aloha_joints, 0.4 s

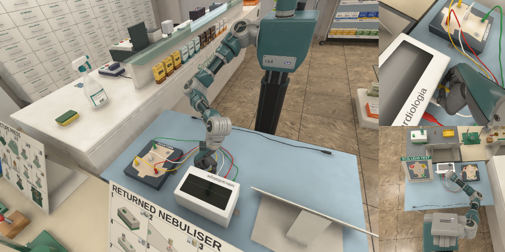R joints 50 28 -59 88 34 -94 140, 606 -95 31, 28 43 -86, 10 -90 -42, 0, tips 16 38 105, 18 58 107, 7 45 63, -10 43 55, -22 42 50. Torso joints 706. Base. Camera 965 117 669, -61 -45 -66, -51 85 -12
[0.867, 0.487, -1.033, 1.535, 0.597, -1.637, 2.445, 0.00, 0.016, 0.038, 0.105, 0.018, 0.058, 0.107, 0.007, 0.045, 0.063, -0.010, 0.043, 0.055, -0.022, 0.042, 0.050, 0.706, 0.000, 0.000, 0.000]

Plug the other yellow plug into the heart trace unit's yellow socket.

[0.877, 0.474, -1.033, 1.505, 0.596, -1.625, 2.430, 0.00, 0.021, 0.057, 0.093, 0.022, 0.039, 0.095, 0.007, 0.046, 0.063, -0.010, 0.043, 0.056, -0.022, 0.041, 0.050, 0.706, 0.000, 0.000, 0.000]
